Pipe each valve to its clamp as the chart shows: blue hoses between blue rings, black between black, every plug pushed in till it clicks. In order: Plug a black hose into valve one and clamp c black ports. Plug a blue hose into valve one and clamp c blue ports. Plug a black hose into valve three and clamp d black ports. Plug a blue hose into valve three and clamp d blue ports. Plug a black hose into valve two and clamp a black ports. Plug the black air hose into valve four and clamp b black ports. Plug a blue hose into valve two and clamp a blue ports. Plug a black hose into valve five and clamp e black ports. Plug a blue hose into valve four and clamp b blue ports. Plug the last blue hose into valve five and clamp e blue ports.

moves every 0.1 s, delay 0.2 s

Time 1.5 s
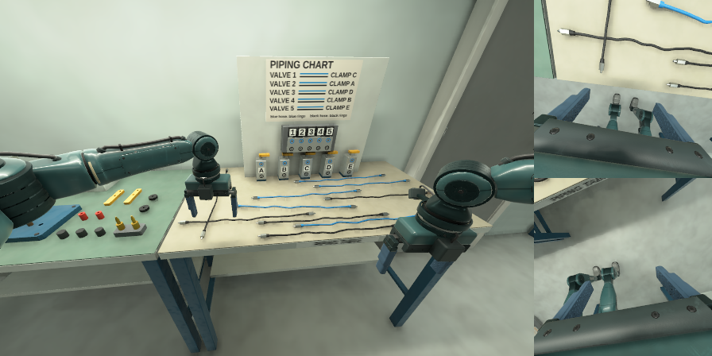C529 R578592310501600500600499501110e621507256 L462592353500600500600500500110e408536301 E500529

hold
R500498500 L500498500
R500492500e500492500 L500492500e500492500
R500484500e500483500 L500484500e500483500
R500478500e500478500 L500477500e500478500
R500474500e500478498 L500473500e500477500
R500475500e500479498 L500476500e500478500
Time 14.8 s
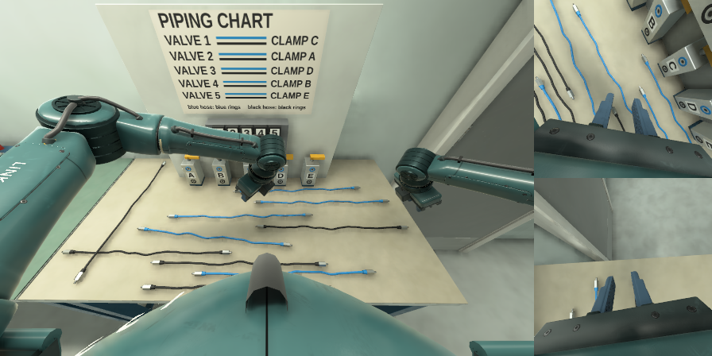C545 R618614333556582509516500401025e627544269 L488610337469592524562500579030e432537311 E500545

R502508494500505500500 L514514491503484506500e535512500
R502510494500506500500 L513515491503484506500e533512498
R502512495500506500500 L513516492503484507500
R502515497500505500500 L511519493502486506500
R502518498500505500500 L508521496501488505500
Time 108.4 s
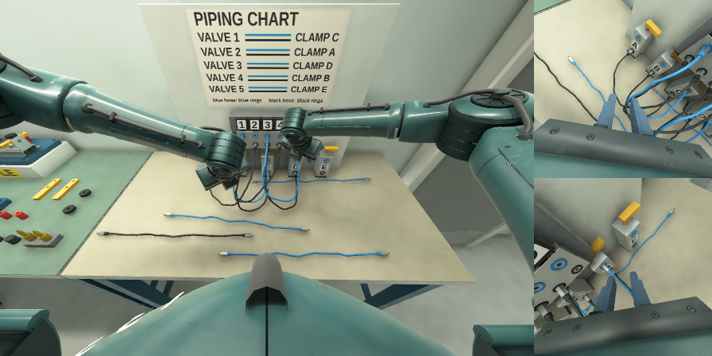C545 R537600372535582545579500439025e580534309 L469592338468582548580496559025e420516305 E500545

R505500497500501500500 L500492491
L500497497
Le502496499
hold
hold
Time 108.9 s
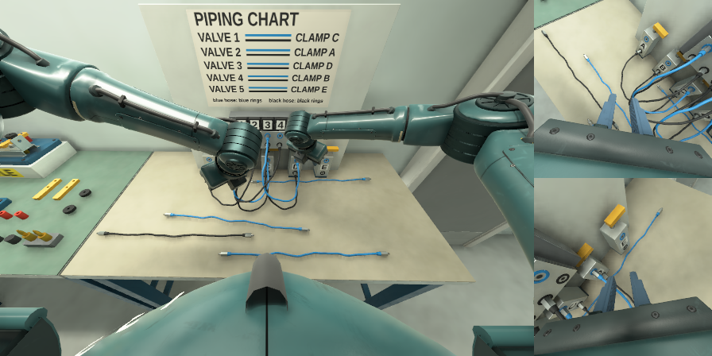C545 R540600371537582544576500435025e582534308 L471588333464582545578500563025e422513304 E500545

hold
B501497500
B502492500
B504487500
B505482500
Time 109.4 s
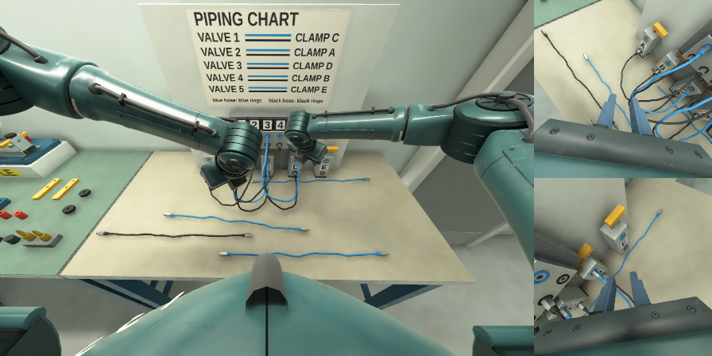C545 R540600371537582544576500435025e582534308 L471588333464582545578500563025e422513304 E500545

B506477499
B507473499
L501500500 B508470500
B509467500
B509465499
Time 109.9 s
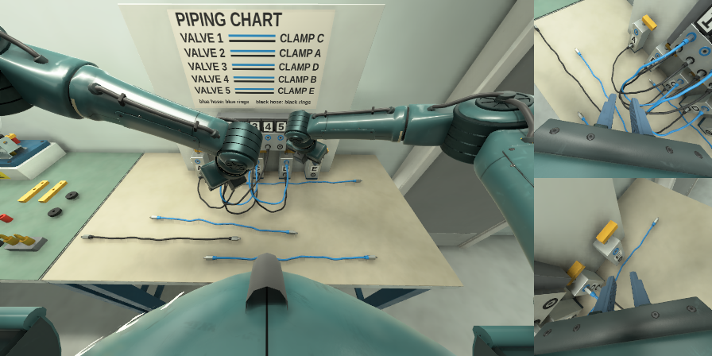C545 R540600371537582544576500435025e581534308 L471588333464582545578500563025e422513304 E500545

B509464499
B510464499
B510464500
B510464500
B509466500
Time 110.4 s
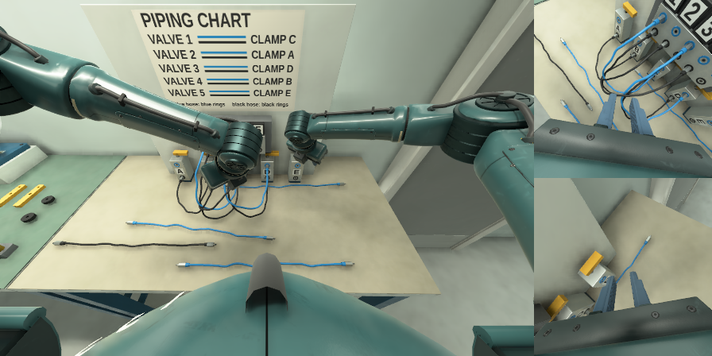C545 R540600371537582544576500435025e581534308 L471588333464582545578500563025e422513304 E500545

B508469499
B507473499
B506476499
B505481500
B504486500
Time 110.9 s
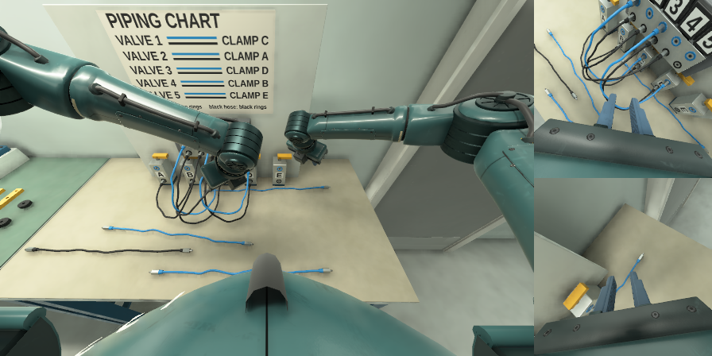C545 R540600371537582544576500435025e581534308 L471588333464582545578500563025e422513304 E500545

B503491500
hold
hold
hold
hold
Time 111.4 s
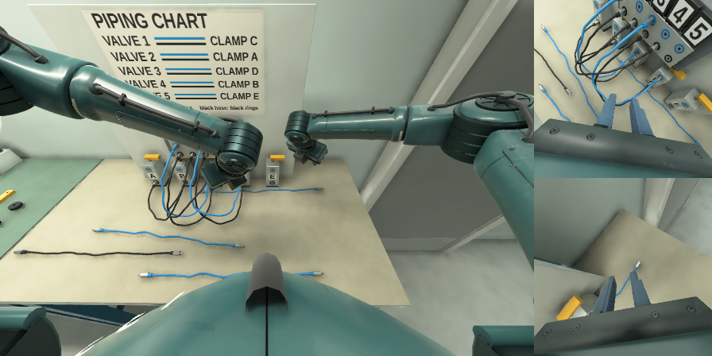C545 R540600371537582544576500435025e581534308 L471588333464582545578500563025e422513304 E500545

hold
R505507502500502500500
R510514503500505500505
R516519505500510500500
R519520507500513500500
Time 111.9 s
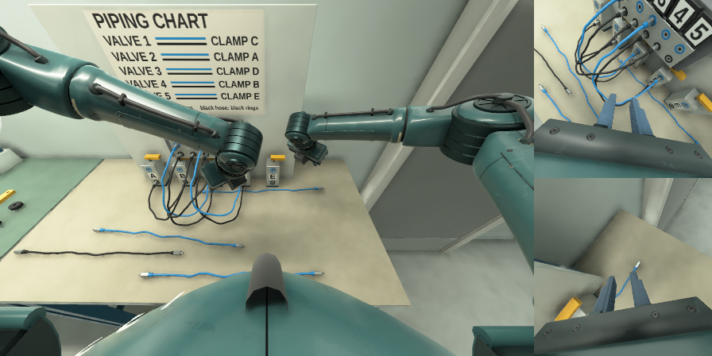C545 R541602371538582543575500434027e581535309 L471588333464582545578500563025e422513304 E500545

R521525506500515500500
R522529504500516500503
R521527503500517500500
R519522503500516500500
R514521503500512500500e489512502
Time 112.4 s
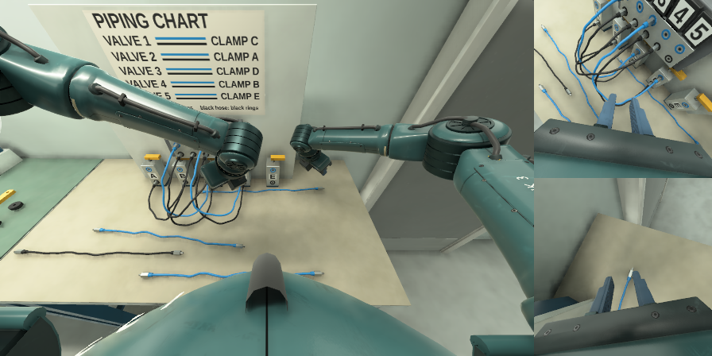C545 R553617374549582530552500415033e578546309 L471588333464582545578500563025e422513304 E500545

R509522502500509500500
R505522502500505500500
R502519503500502500500
R500511502
hold
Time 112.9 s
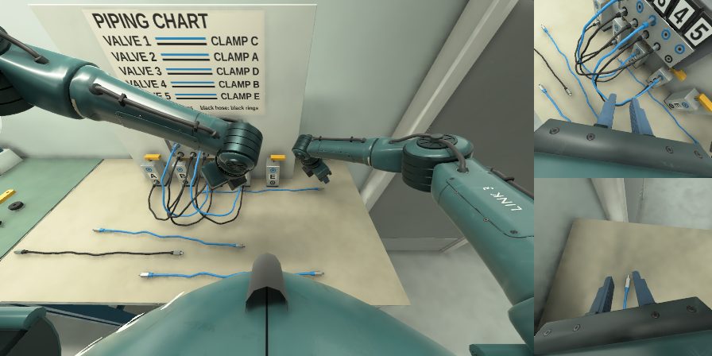C545 R558627375552582522539500408033e574552310 L471588333464582545578500563025e422513304 E500545

hold
hold
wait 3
R499500500
hold
hold
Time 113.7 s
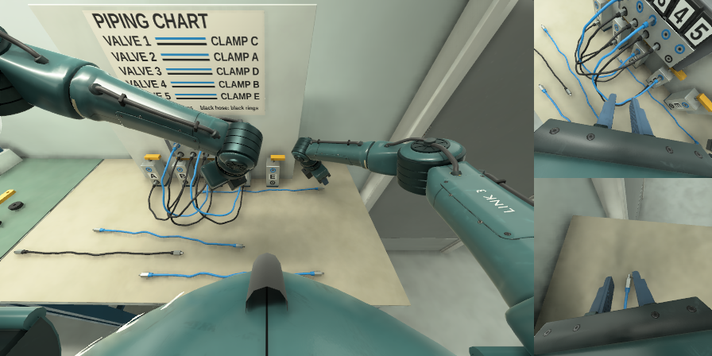C545 R558629376552582522539500408033e572554310 L471588333464582545578500563025e422513304 E500545

hold
R498511498
R496520497
R496523497500499499500
R498520498
R499518499
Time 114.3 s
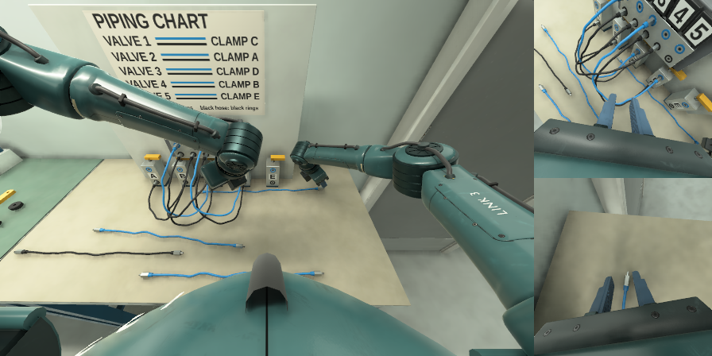C545 R556634375553582522539500408033e570558309 L471588333464582545578500563025e422513304 E500545

R500515500
R500509500
hold
R500504500500500501467
hold
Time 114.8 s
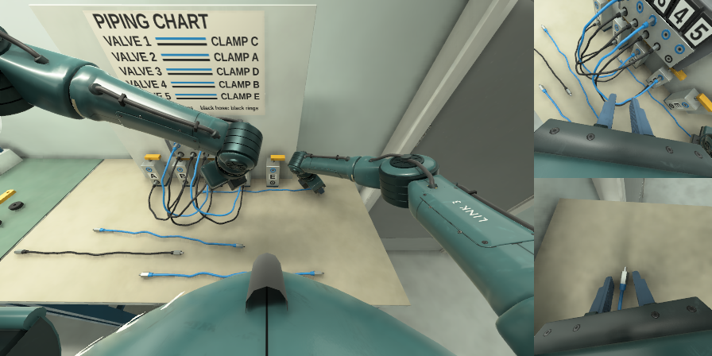C545 R556641375553582523540500408033e567562309 L471588334464582545578500563025e422513305 E500545

hold
hold
hold
hold
hold
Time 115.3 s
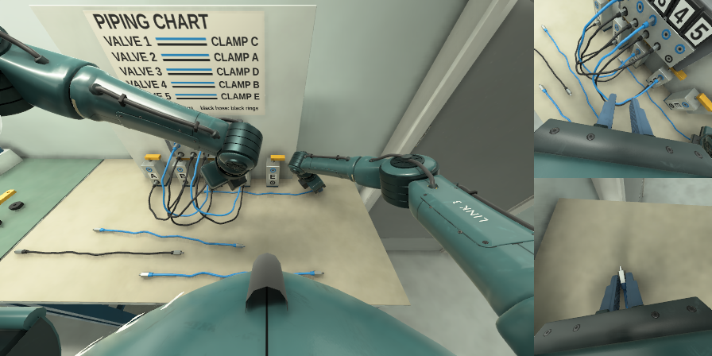C545 R556641374553582522539500408011e568562309 L471588334464582545578500563025e422513305 E500545

hold
R501494500 L504507506500499500500
R504484499500501501500e511485503 L508513512500497500504
R515476495500504500500 L513515517500494500500
R524476488500507500500 L518514520500492500500
R533479483500507500500 L521516522500490500500
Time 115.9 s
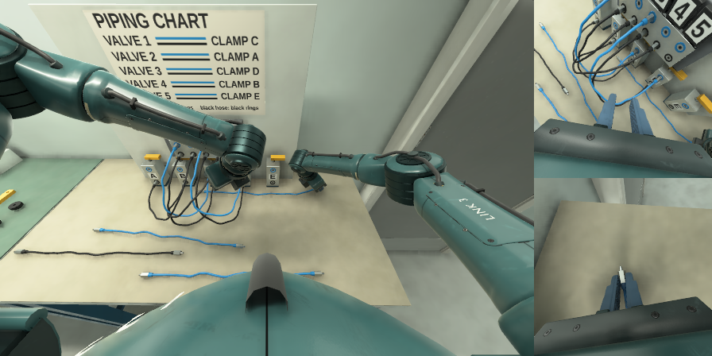C545 R557636374553582522539500408011e573556309 L473591336462582543576500565029e427516307 E500545

R538484480499507500500 L521517523500489500500
R540487477499506500500 L518521522500490500500
R540489474499505500500e540486484 L516526521500492500503
R540490474500504499500e537486482 L514530520500493500500e527523503
R540491475500505499500e535489480 L512531519501493499504
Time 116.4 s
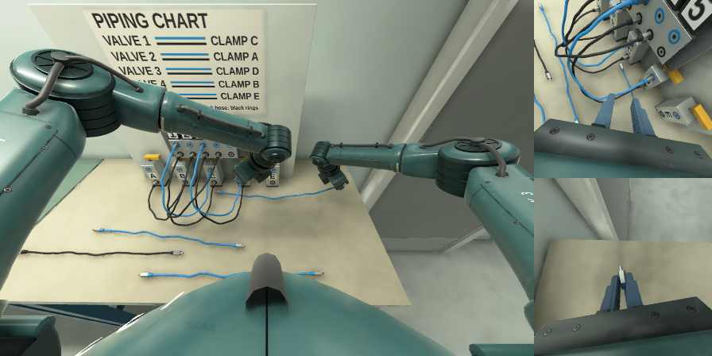C545 R576627363555582516528500404011e594549303 L483601348455582535562501578029e443528311 E500545

R541490477499507500500e532490479 L510531519501492500500
R541490478499507500500e530491477 L509532518500493500500
R538489481500507500500e526491478 L507532516500494500500
R534489482500506500500 L504531513501495500500
R526491486 L502528509501497499500
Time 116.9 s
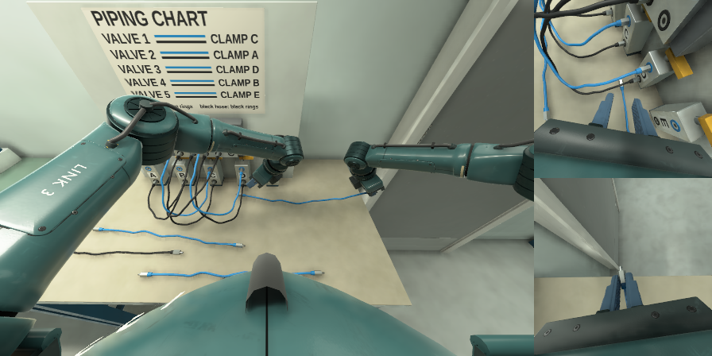C545 R598622350556582510517500401011e611543291 L489618359450582528551501586033e458543311 E500545

R517493492 L501520505
R508496496 L500511502500500500500
R502498499500501500500 L500504501500500500500
R500500500
hold
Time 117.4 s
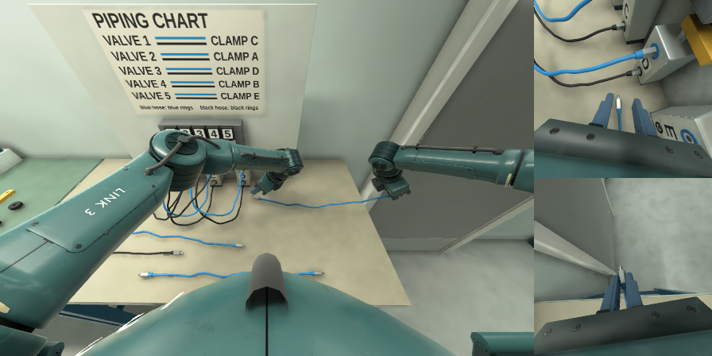C545 R608618345557582507513500401011e617541285 L490628362449582526547500588033e462551309 E500545

hold
hold
L502511498500501500503
L503522497500502500497e504521496
L503525497e505522494
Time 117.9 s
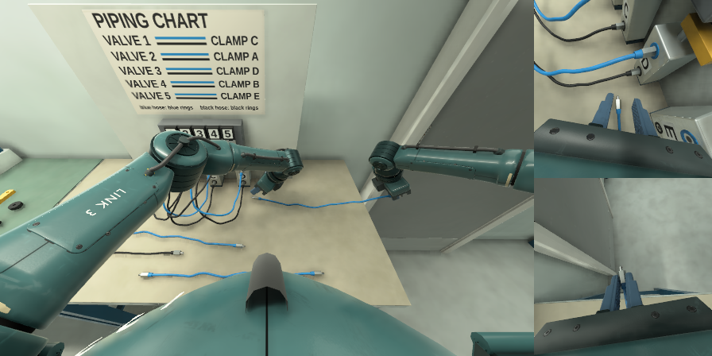C545 R608618345557582507512500401011e617541285 L491629362449582527547500588033e463552309 E500545

L501522498
L501519499
L501516499
L500509500
hold
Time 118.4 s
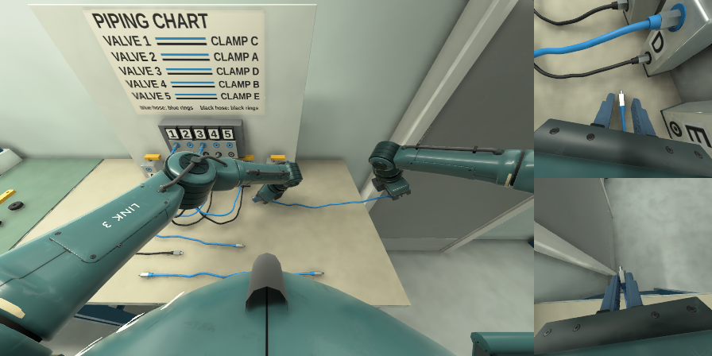C545 R608618345557582507512500401011e617541285 L492641361450582527548500588030e466561306 E500545

L499504500500501500470
hold
hold
hold
hold
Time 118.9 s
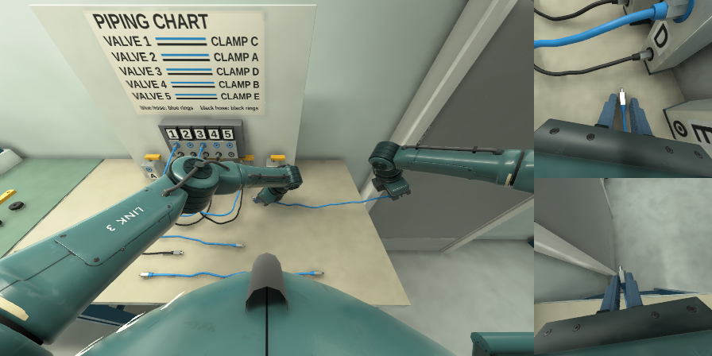C545 R608618346557582507512500401011e617542286 L492641361450582529549500587014e466561306 E500545

hold
hold
hold
hold
hold
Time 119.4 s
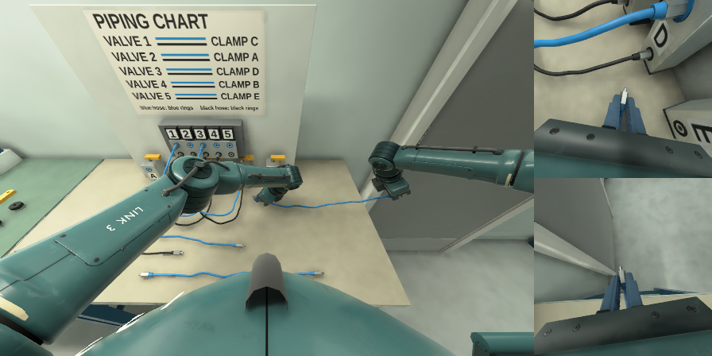C545 R608618345556582507512500401011e617542286 L492641361450582529549500587011e466561306 E500545

R499498501 L499492499
R497495501500498500500 L500479497499501500500
R492489500500495500500 L500464496500503500500
R487484500500492500500 L500457493500506500500
R478479501500488500500 L497456494500509500500
R469476502500484500500 L493460495499511500500
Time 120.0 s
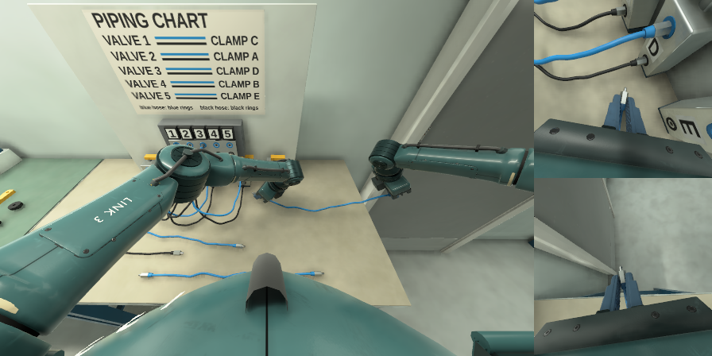C545 R606615345556582510517500401011e617540284 L492631359451582530552500585011e458551310 E500545

R463474503500482499500e496486504 L489466496499513500500
R460473503500482500500e494485506 L487470496500514500500
R458474502500482500500e493487507 L486473495500515500500
R456476502500482500500e488489511 L485475493500515500500
R454478503500482500500e487489512 L482476491500515500500
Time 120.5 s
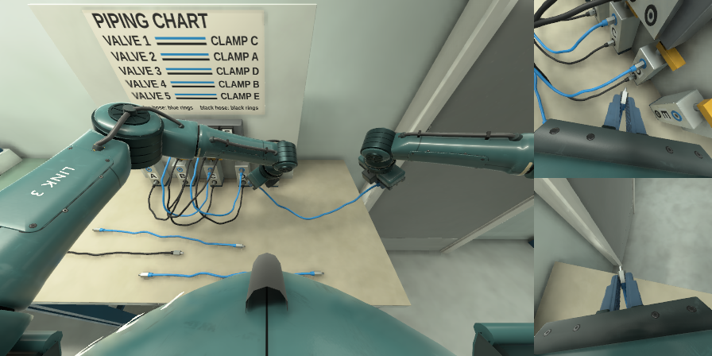C545 R588601347551582527546500411011e615533287 L487612356459582541570500571011e442536312 E500545

R453479503500482500500e485489513 L479476489500515500500
R454478502500482500500e483487513 L478475490500514500500
R455478501500482500500 L476474492499513501500
R457477501500482501500 L474472495499512501500e463478483
R457476502500482501500 L473471497500510500500e462479480
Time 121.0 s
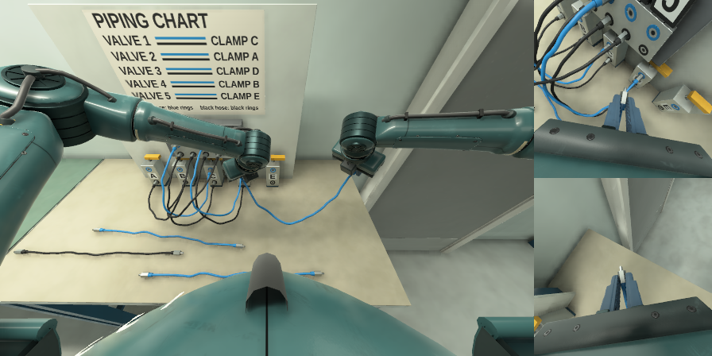C545 R563589348540582542573500432011e607527294 L476598351472582550587499549011e421524307 E500545

R459475501500484500500 L475470497500509500500e465483479
R462476501500487500500 L477470497500507500500e469486479
R470481501500492500500 L483475497500504500500e479489484
R479487501 L490482498
R490494501500499501500 L496491499
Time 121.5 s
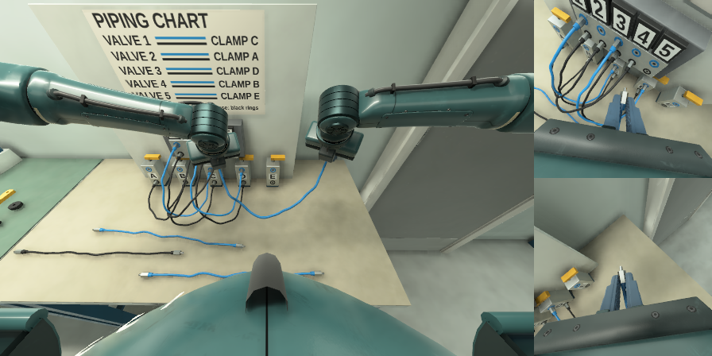C545 R541576348526582551589500455011e598520299 L463582350481582554594499533011e404515297 E500545

R497499501
L500500500
L500500500500501500500
hold
L500500500500500500500
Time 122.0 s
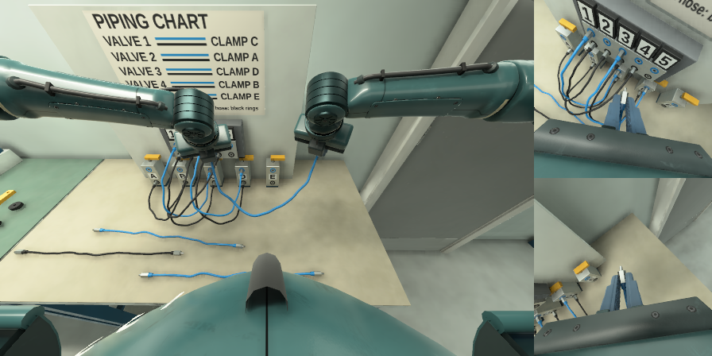C545 R537574349525582552590500456011e596520299 L461579349481582554595500532011e402514296 E500545

hold
B499503500
B498508500
B496513500
B495518500
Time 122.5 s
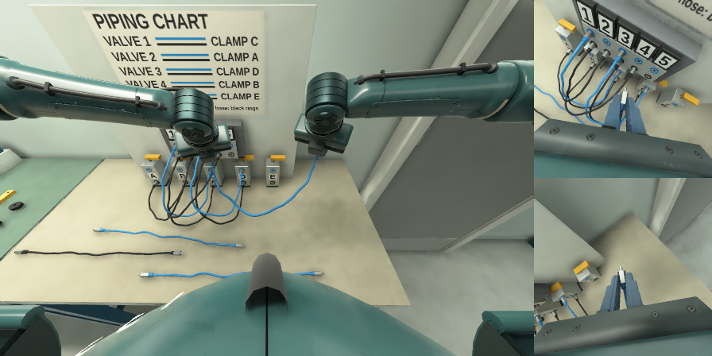C545 R537574349524582551590500456011e595520299 L461579349481582554595500532011e401514295 E500545

B494523500
B493527500
B492530500
B491533500
B490535500
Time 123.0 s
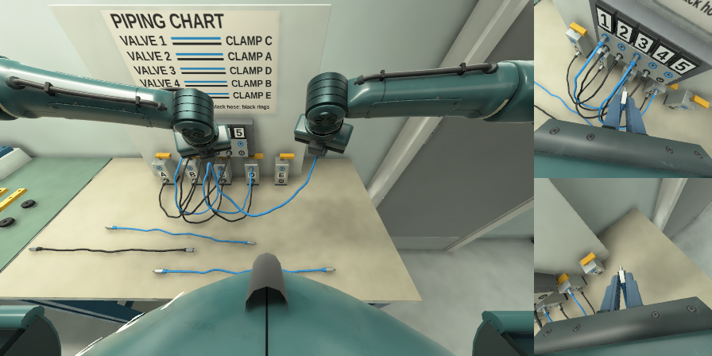C545 R537574349525582551590500456011e594520299 L461579349482582554595500532011e401514295 E500545

B490536500
B490537500
B490537500
B490535500
B491533500
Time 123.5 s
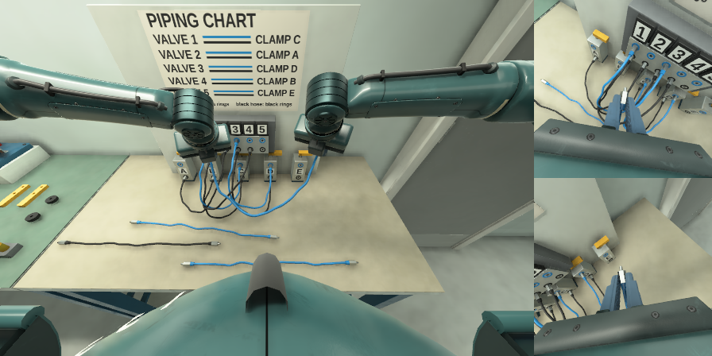C545 R537574349525582552590500456011e594520299 L461579349482582554595500532011e400514295 E500545

B492530500
B493527500
B493523500
B495519500
B496513500
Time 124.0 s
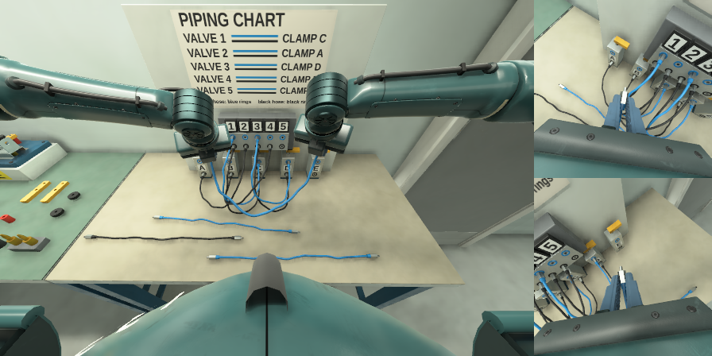C545 R537574349525582552590500456011e595520299 L461579349482582554595500532011e402514295 E500545

B498508500
hold
hold
R499500501 L500500501
R490500506500498500500 L496502506500501500500
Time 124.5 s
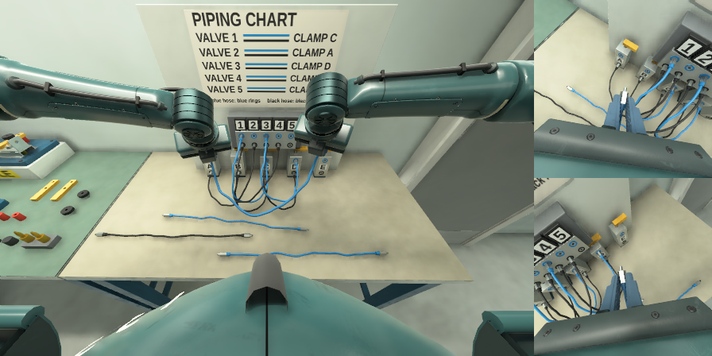C545 R537574349525582552590500456011e596520300 L461579349482582554595500532011e403514296 E500545

R479501512500495500500 L491506512500503500500
R468503518500492500500 L485515519500507500500
R460505523500488500500 L482524523500510500500
R455506523501485500500e469504513 L481532523500511500500
R453506522501485501500e467504512 L480537522500511500500
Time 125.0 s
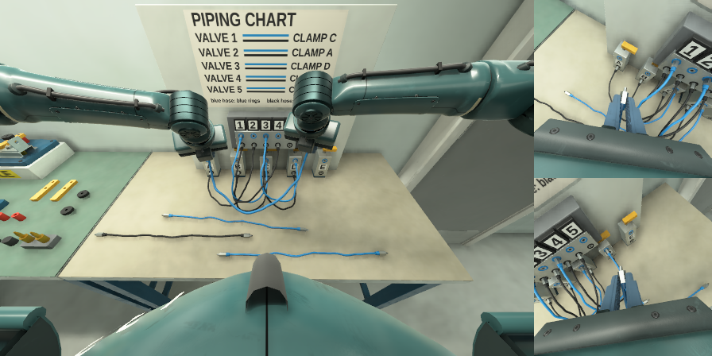C545 R527575355520582553594500465011e586521305 L457584355485582555597500525011e398519294 E500545

R451504518501485501500e468505510 L479538519501511500500
R451500515501486500500e465505509 L479536517501510500500
R456494511501488500500e468501506 L481529516500508500500
R463492509500491501500 L484521515500506500500
R474498510500494501500 L489517513500504500500
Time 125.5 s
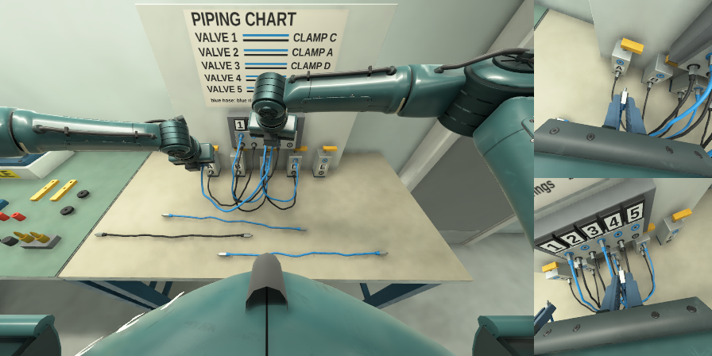C545 R504577364507582557599500488011e571523309 L447601365495582557600500508011e393528292 E500545

R484509514500496500500 L493515513500503500500
R491521518 L497517515500502500500
R496528520501499500500 L498519515e510507509
R499526517 L500516513
R500519513 L500511509
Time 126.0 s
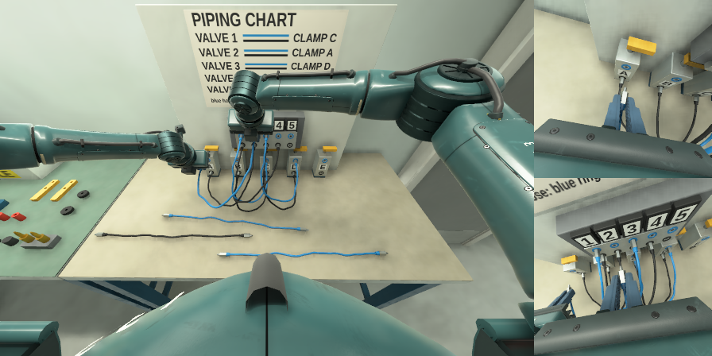C545 R491581372501582557600500499011e559529312 L442613374500582557600500500011e395534295 E500545

R500510506
L500501501
hold
hold
hold
